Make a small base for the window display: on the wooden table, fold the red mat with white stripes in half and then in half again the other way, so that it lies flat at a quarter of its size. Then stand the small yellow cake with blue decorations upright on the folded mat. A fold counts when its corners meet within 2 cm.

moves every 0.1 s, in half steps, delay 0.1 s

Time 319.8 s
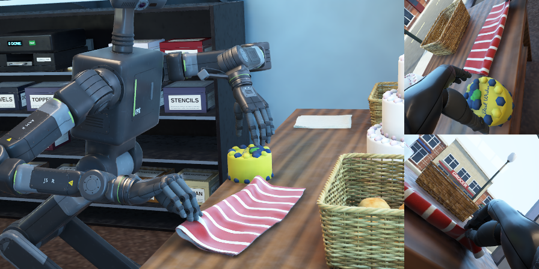C514 R488619558567565463564425485000t515542624i522552626m503549626r487547622l473549609e369602609 L526604660500600500463500593096t515513623i521395624m504393625r487393622l472396602e542562758

R489502488
R494500495
R498498499
hold
hold
hold
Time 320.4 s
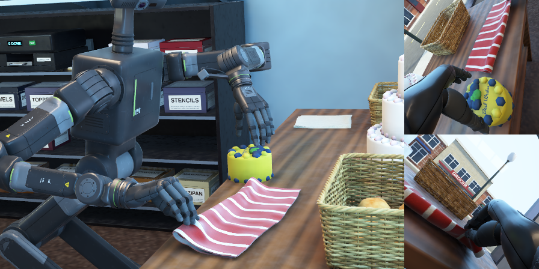C514 R487620555567565463564425485000t515542624i522552626m504549626r488547622l473549609e369599608 L526604660500600500463500593096t515513623i521395624m504393625r487393622l472396602e542562758

R500490506494494500500
R505480510487488502500
R508472512480482504500
R513466516476476506500
R514466520474474506500
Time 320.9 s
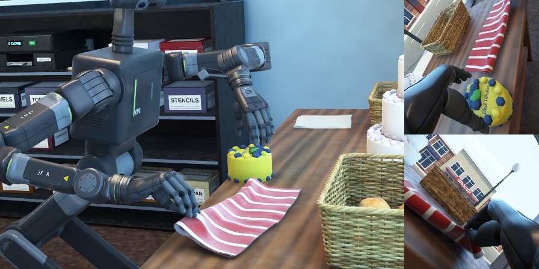C514 R488616557569562463567425499000t515542624i522552626m503549626r487547622l473549609e368591605 L526604660500600500463500593096t515513623i521395624m504393625r487393622l472396602e542562758

R514468523472474505500e511452478
R513472525471476506500e506468487
R513472527472478508500e508474488
R515474529472476508500e508476488
R515476529471476506500e508484491
